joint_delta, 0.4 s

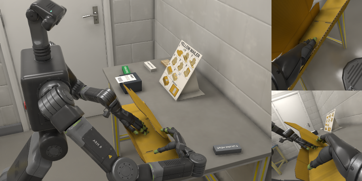R joints 37 34 -32 56 129 -94 -40, 421 -184 901, -62 69 -37, 60 73 34, 96, tips 15 -12 123, 21 97 126, 4 106 125, -12 107 122, -28 104 102. L joints 20 26 -58 122 10 -84 41, 322 35 799, -8 4 -100, -91 41 9, 29, tips 56 -104 74, 27 -143 97, 4 -153 102, -18 -145 98, -40 -123 85. Torso joints 327. Base. Camera 20 -1186 1802, 24 82 -51, 95 -30 -3

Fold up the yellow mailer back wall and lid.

R534495473494441462428500t500500500i500498501m500500501r500500500l500500500 L507492501479533478492485t499500501m501525520r500500500l500500500 B500500500
